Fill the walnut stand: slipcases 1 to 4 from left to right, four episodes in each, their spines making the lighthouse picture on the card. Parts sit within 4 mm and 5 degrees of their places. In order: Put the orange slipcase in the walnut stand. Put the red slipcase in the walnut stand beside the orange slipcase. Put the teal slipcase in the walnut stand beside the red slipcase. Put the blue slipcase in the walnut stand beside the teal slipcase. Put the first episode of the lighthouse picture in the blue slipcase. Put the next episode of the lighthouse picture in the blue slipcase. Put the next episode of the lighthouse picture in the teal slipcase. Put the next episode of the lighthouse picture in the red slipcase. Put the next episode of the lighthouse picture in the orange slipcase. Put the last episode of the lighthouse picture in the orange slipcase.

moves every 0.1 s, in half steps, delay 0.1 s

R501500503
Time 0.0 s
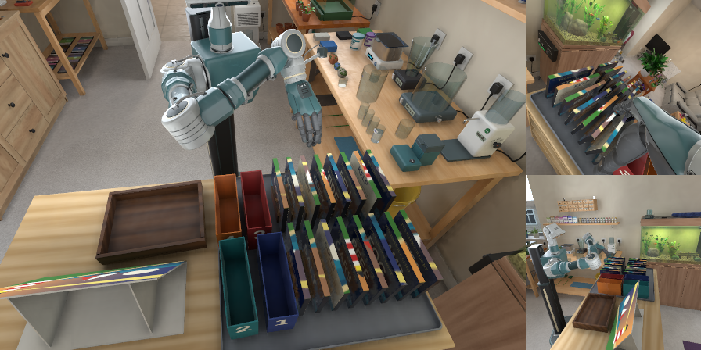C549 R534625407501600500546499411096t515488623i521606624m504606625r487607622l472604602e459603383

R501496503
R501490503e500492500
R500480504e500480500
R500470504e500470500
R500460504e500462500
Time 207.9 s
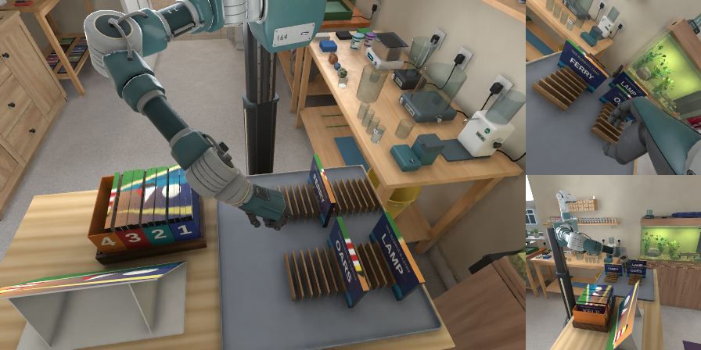C549 R510639335503600491599498515031t514524624i524570625m507570625r490541566l479539560e431560389

R635500473496502500500
R634504475495502502500
R632508475495502502500
R630512476
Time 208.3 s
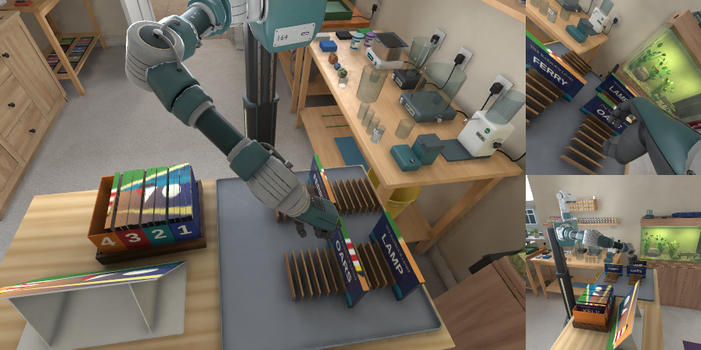C549 R537639329502599490599499514031t514524624i524570625m507570625r490541566l479539560e452560378

R611522481496500500500
R580530488
R543528493
R516514498
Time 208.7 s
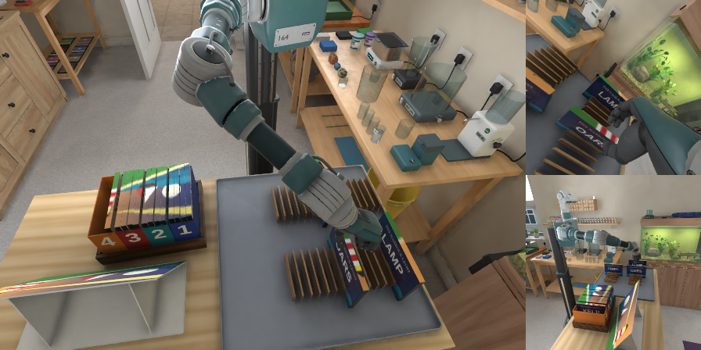C549 R557644325501599488599500514031t514524624i524570625m507570625r490541566l479539560e474565373

hold
hold
hold
hold
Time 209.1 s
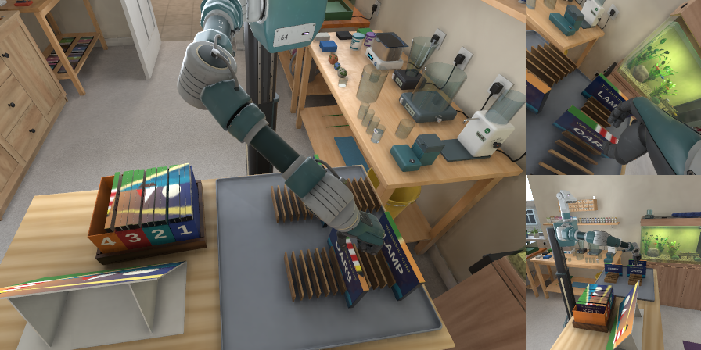C549 R558645325502599488599500513031t514524624i524570625m507570625r490541566l479539560e476566373

hold
R499500502
R498500499
hold
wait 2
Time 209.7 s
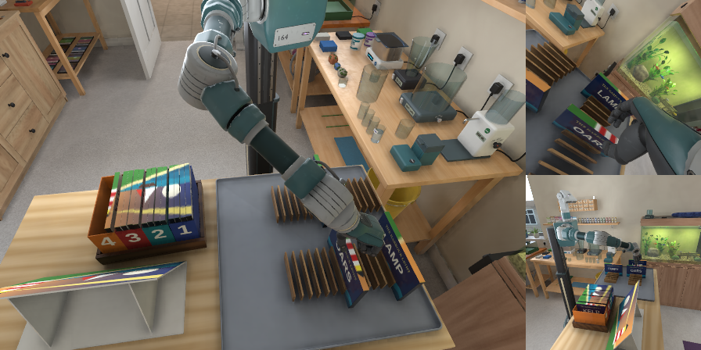C549 R558646324502599487599500513031t514524624i524570625m507570625r490541566l479539560e476567373

R500520504t501503500i500497500m500496500
R501536503t501509500i500491500m500491500
R501534503500502500500t500511500i500489500m500489500
Rt500510500i500490500m500493500
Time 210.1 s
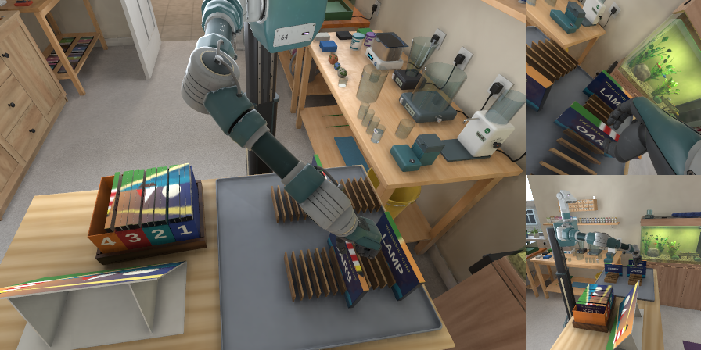C549 R558650324502599488599500513020t515529624i524565625m507564625r490541566l479539560e477569374

Rt500505499i499498499m500497499l500500499
Rt502514495i499495498m499494497r500500497l500500497
R499494504t503523490i498490495m499489494
R501484503t503523490i498488495m499488494r500500497
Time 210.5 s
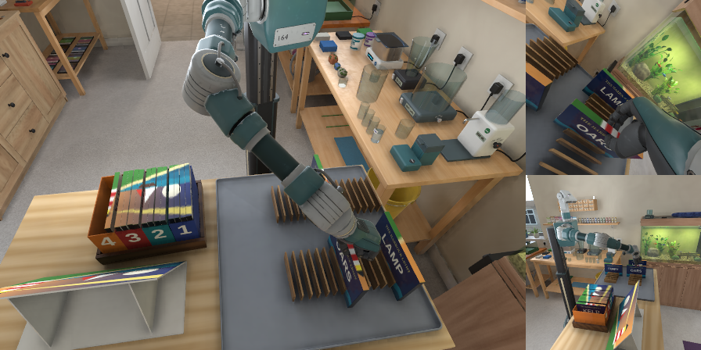C549 R558651324502599488599500513009t515536623i523560625m506560625r490541564l479540558e477570374

R501456503t503523490i498487495m499487494r500500497l501501498
R501424503i498488496l501501498
R501388503r500500497l501501498
R499370502r500500497l500500498
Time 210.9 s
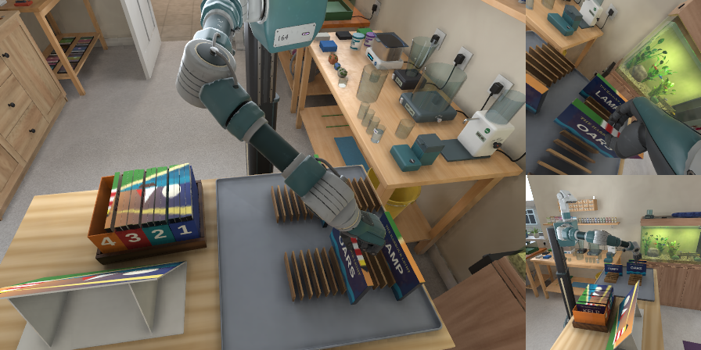C549 R558641324502599487599500513008t515536623i523560625m506559624r490541561l479540555e475565373

R490362505e476420506
R474370507t502522491m500488495r500501497l500500498e466426510
R440394515e435440518
R407426524e409460524
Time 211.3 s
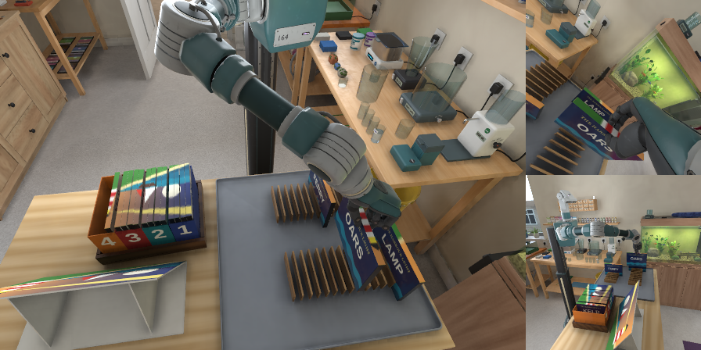C549 R554615325502599487599500513008t515536623i523560625m506559625r490541558l479541553e469549375

R379462528t501521492r500501499l500501498
R371484529
R367498532500498500500t501520492i499489496m499489495r499501499
R369500533t501520492i499490497m499490495r499501499
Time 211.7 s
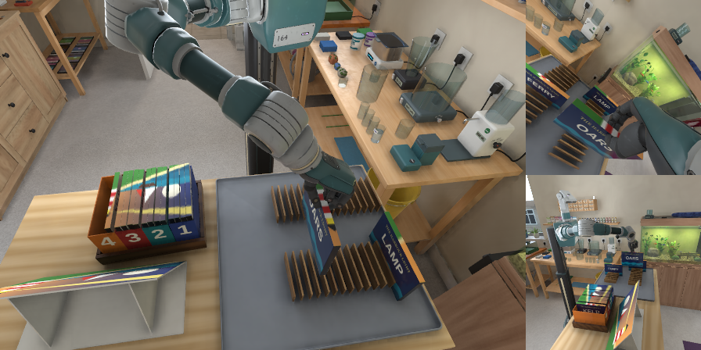C549 R530608330502599487599499513008t515536624i523559625m506559625r490542556l478541551e448544381

R369500533499498502500t501519492i499491497
R367498532499498502500
R367500532t501518493
R367498532499498502500
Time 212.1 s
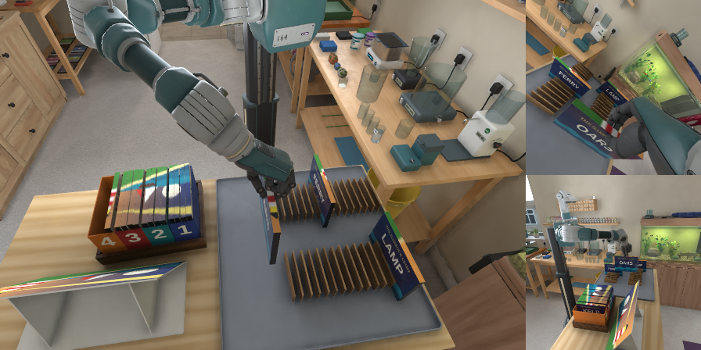C549 R504608336502599486599500514008t515536623i523559625m506559625r490543556l478542551e427547393

R367500532
R368498530499498502500
R368498530
R366498529499498502500
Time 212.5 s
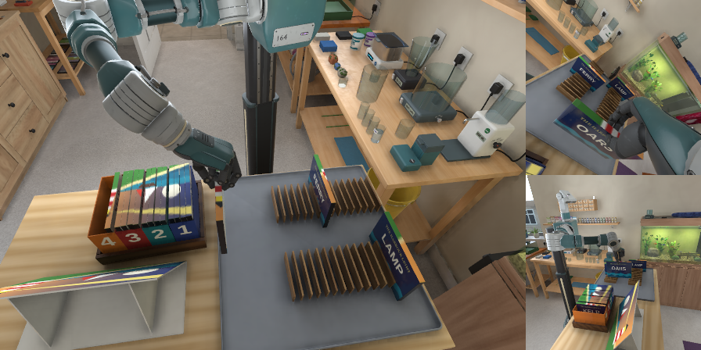C549 R477608342502599485599500515008t515536623i523559625m506559625r490543556l478542551e411555409

R365500531
R365498531499496502500
R366498529
R366498529e483532549
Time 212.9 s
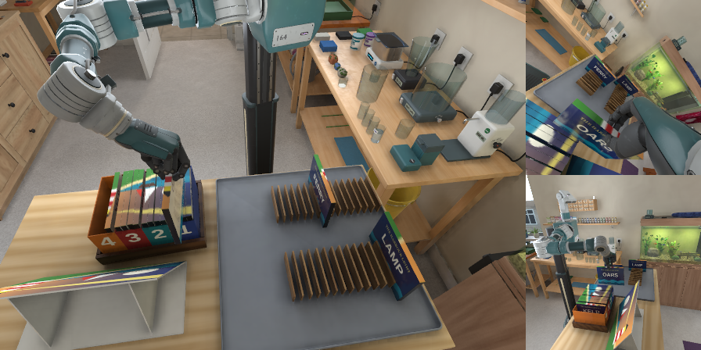C549 R450608348502599484599501517008t515535623i523559625m506559625r490543556l478542551e402563423

R368498530e487530538
R367498532499498502500e491526529
R365498531e494514521
R365498531499498502500e497508514
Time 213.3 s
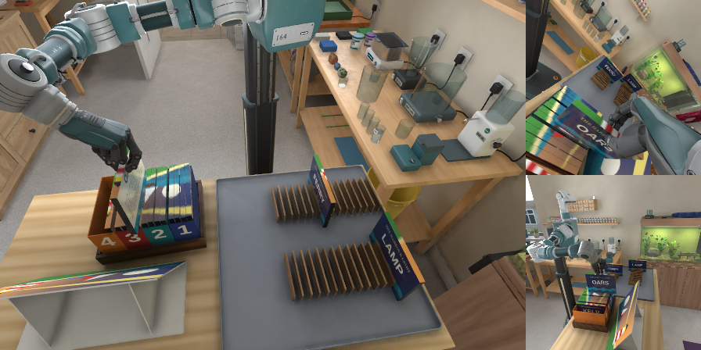C549 R423608353502599483598501518008t515535623i523559625m506559625r490543556l478542551e399569433

R368502530e499500502
R379510528e501494492
R417528521
R457540511
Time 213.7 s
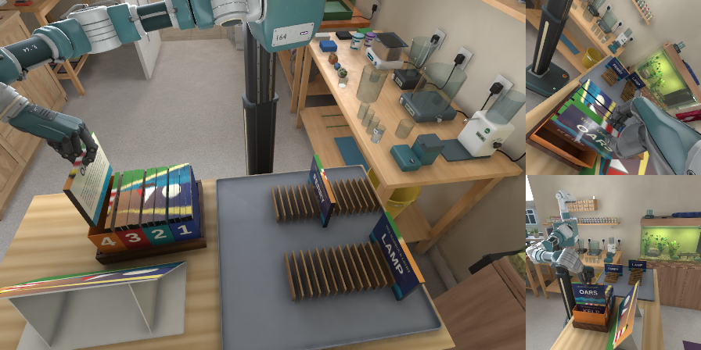C549 R398610359503598483598500518008t515535623i523559625m506559625r490543556l478542551e399571435

R487530506
hold
hold
hold
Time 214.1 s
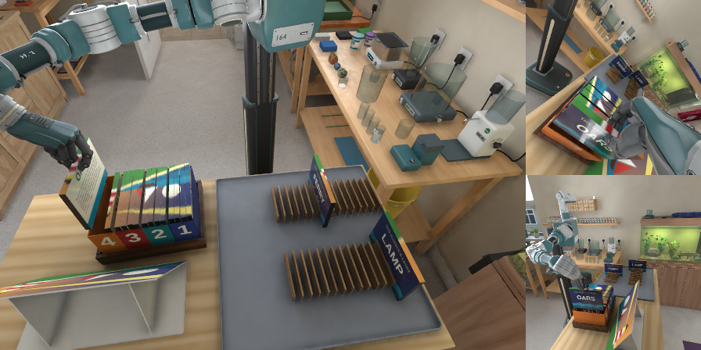C549 R395615359502599483598501518008t515535623i523559625m506559625r490543556l478542551e398570435

R509506504501496498500
R517512505500494496500
R522512504500496494500
R517506505500498496500
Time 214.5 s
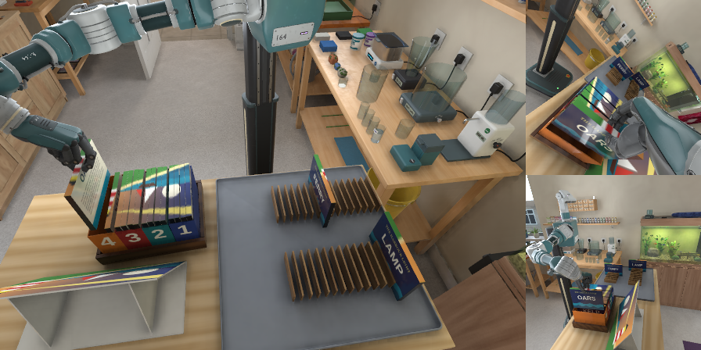C549 R397617360504598483598499521008t515535623i523559625m506559625r490543556l478542551e399570435

R510508506
R504512506t500518493
R503518510
R503522510
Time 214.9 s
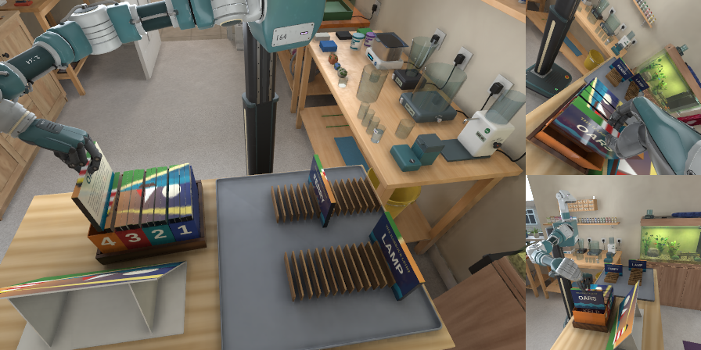C549 R398619360506598483598498521008t515535623i523559625m506559625r490543556l478542551e398571435

R503540503503500499500
R505556493508498497500
R503566488510500497500e516458437
R500564489506500496500
